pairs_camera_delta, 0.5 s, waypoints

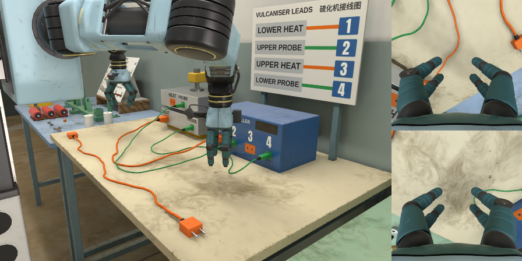R 63 66 821, 2 96 28, 19 -28 94, 51, tips 18 -33 131, 19 33 131, -19 34 131, -19 -33 131. L -295 -111 1260, 2 96 27, -99 -3 16, 53, tips 18 34 131, 19 -34 131, -19 -34 131, -19 34 131. Base. Camera 375, -1 -96 -27

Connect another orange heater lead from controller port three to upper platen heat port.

R: position x=-56 y=+52 z=-137 rotation rx=+0.0 ry=+30.7 rz=+9.2 grip=+1 thumb thumb_x=+0 thumb_y=+0 thumb_z=+0 index index_x=+0 index_y=+1 index_z=+0 middle middle_x=+0 middle_y=+1 middle_z=+0 ring ring_x=+0 ring_y=-1 ring_z=+0 | L: position x=-151 y=+38 z=+5 rotation rx=-0.3 ry=-34.6 rz=-9.8 grip=+1 thumb thumb_x=+0 thumb_y=+0 thumb_z=+0 index index_x=+0 index_y=-1 index_z=+0 middle middle_x=+0 middle_y=-1 middle_z=+0 ring ring_x=+0 ring_y=+1 ring_z=+0 | base forward=+0 left=+0 turn_left=+0.0
